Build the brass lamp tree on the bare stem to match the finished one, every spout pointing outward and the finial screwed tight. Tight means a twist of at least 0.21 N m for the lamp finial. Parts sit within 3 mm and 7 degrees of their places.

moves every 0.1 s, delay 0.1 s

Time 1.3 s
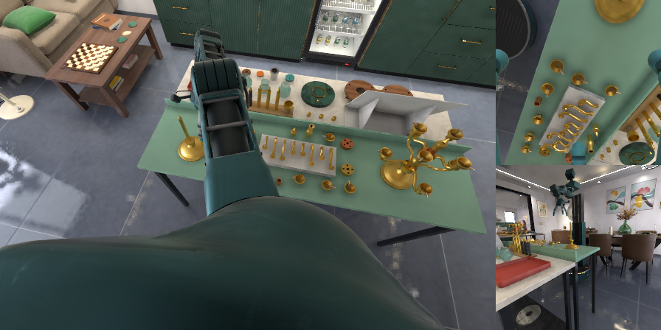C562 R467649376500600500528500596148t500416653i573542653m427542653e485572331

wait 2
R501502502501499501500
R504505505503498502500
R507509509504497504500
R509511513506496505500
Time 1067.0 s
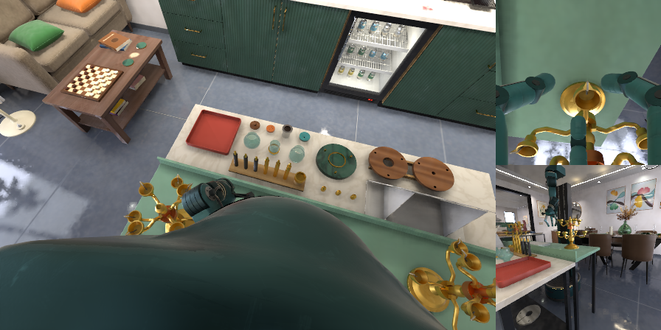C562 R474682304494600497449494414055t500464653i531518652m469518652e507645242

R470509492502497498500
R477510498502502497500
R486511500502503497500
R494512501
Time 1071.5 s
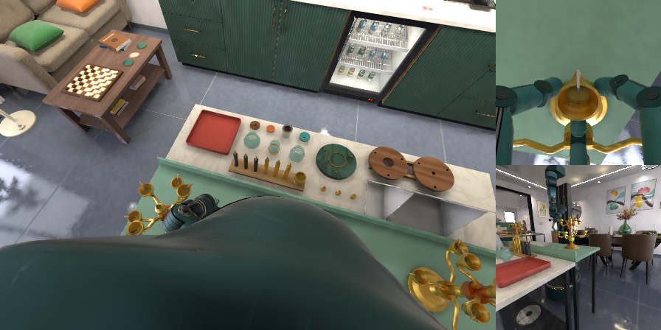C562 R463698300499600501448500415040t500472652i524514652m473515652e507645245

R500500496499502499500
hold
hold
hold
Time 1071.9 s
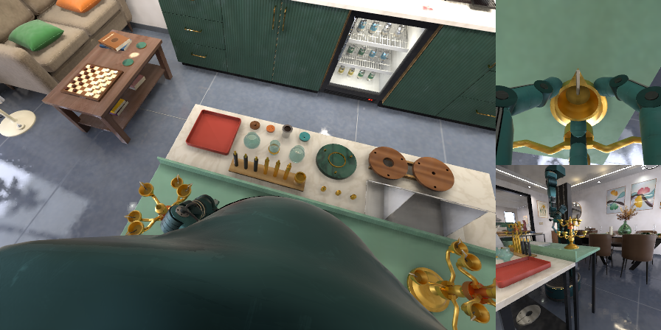C562 R463698299500600500446500416040t500472652i523514652m473515652e507645245

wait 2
R500501498500501500500
R500500497500502500500
hold
Ri485491493m517489493
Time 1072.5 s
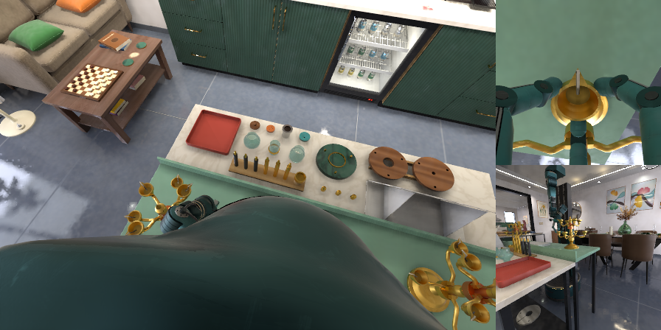C562 R463698299500600501444501417040t500472652i523514652m473515652e506645246

R501501498m517489493
Ri485491493m517489493
Ri485491493m516489493
Ri485491493m516489493
Ri485491493m516489493
Ri485491493m516489493
Ri485491493m516488493
R501501497499501500500i485491493m516488493
R501501496499502500500i485491493m516488493
Ri485491493m516488493
R501501496m516488493
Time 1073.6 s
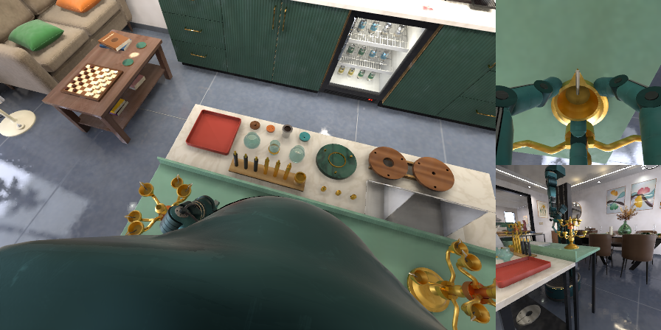C562 R463698298500600501443501418040t500472652i523513652m473515652e507645245

Rm516488493
Rm516488493
Rm516488493
Rm516488493
Rm516488493
Rm516488493
R501501497m516488493
R501501498499499500500m516488493
R501501499499498500500m516487493
R501501500499497500500m516487493
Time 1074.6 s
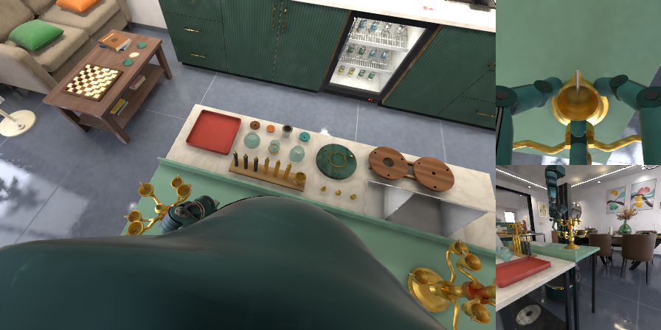C562 R463698299500600501444500417040t500472652i523513652m473515652e507645245

R501501501i485491493m516487493
R501501501500498500500i485491493m516487493
R501501502500497500500i485490493m515487493
R501501503500497500500i485490493m515487493
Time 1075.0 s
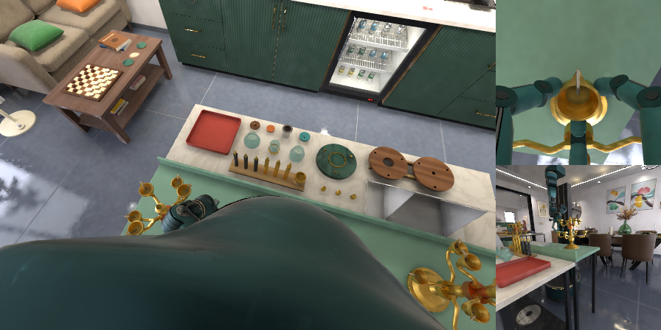C562 R463698299500600501446500416040t500472652i523514652m473515652e507645246

R501501503500497500500i485490493m515487493
Ri485490493m515487493
Ri485490493m515487493
Ri485490493m515487493
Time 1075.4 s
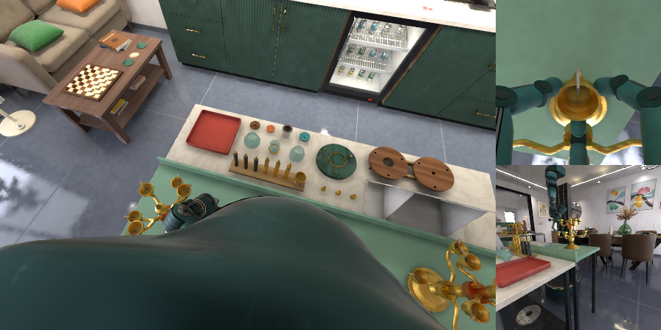C562 R463698300500600501449500414040t500472652i523514652m473515652e507645245

Ri485490493m515487493
Ri485490493m515487493
Ri486490493m515487493
Ri486490493m515487493
Ri486490493m515487493
Rt500511496i489493495m512490495
Rt500504499i496497499m504496499
Rt500499500i501500500m499500500
Rt500499500
Rt500498500i501501500m499501500
Rt500498500i502501500m498501500
Rt500494500i505503500m495503500
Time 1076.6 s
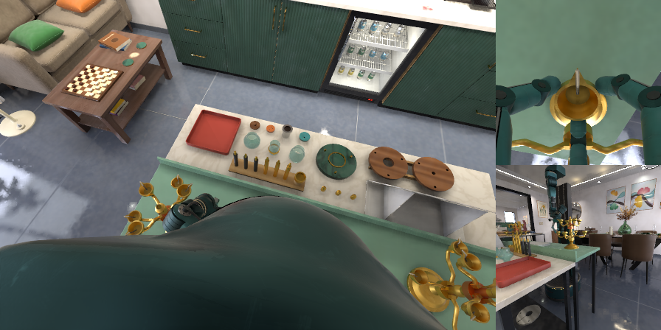C562 R463698300500600501449500414045t500469653i525515652m471517653e507645245

Ri505503500
Rm499501500
Rm501499500
hold
hold
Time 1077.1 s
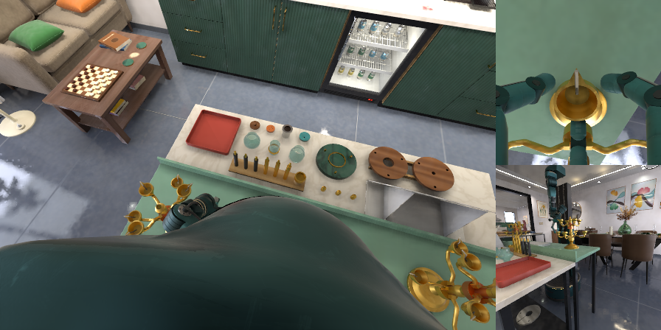C562 R463698300500600501449500414055t500464653i531518652m468518653e507645245

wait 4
R500494500
R500488499
R500484499
R500483500
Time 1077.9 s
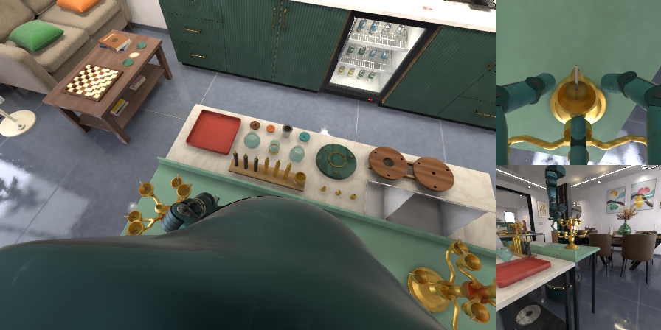C562 R463695300500600501449500414055t500464653i531518652m469518653e507645245

R501483500499500501500
R504484500499499502500
R512484499498498504500
R521484499497499506500
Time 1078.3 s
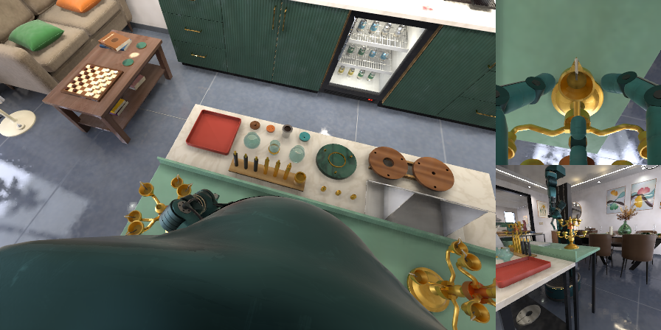C562 R464688300498600500450499413055t500464653i531518652m469518653e507645245

R531485503497502506500
R540487507497506504500
R546490511496511503500
R548493514496514502500
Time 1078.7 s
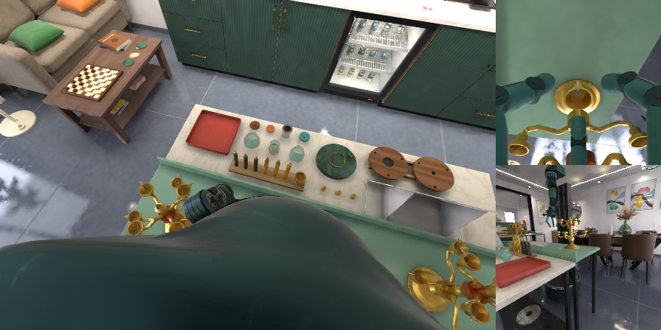C562 R477682302490599495446490416055t500464653i531518652m469518653e510644239

R545496514497515501500
R541498513498514500500
R535499511499512500500
R528500509499510500500
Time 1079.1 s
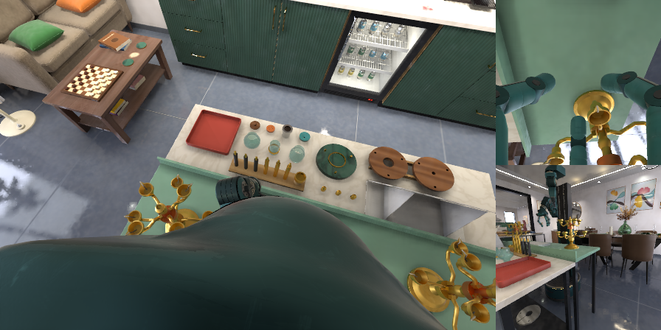C562 R496681307486599493431485429055t500464653i531518652m469518653e506644238

R520500506499508500500
R514500504499505500500
R507500502500503500500
hold
